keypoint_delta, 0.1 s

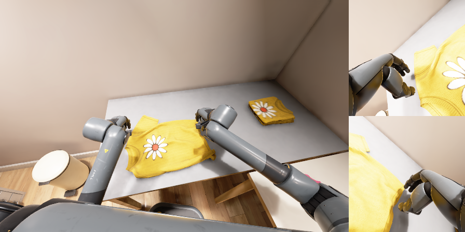R 138 556 394, 0 100 2, -20 -2 98, 43, tips 16 17 124, 26 77 125, 6 77 125, -15 77 121. L -239 555 347, 1 100 3, 7 3 -100, 43, tips 17 -17 124, 26 -77 125, 6 -77 125, -15 -77 121. Base. Camera 1406, 0 78 63, 100 0 0

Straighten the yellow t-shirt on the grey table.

R487511500501500494500500504t500500500i500499500m500500500r500499500 L514512496503500494496501502t500500500i500501500m500500500r500500500 B500500500
